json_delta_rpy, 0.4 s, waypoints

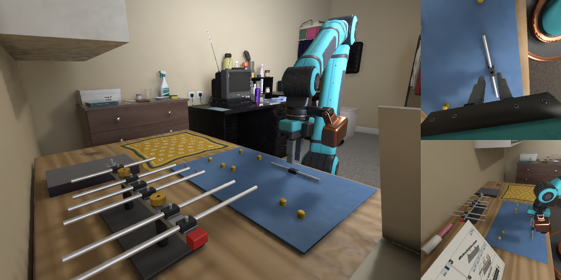R 458 3 59, 0 0 -100, -96 27 0, 26. Base. Camera 1112 200 303, -75 -60 -27, -62 79 -3

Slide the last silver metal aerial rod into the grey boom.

{"arm": {"position": {"x": -1.7, "y": 0.0, "z": -35.0}, "rotation": {"roll": 0.1, "pitch": -0.1, "yaw": 0.0}}}
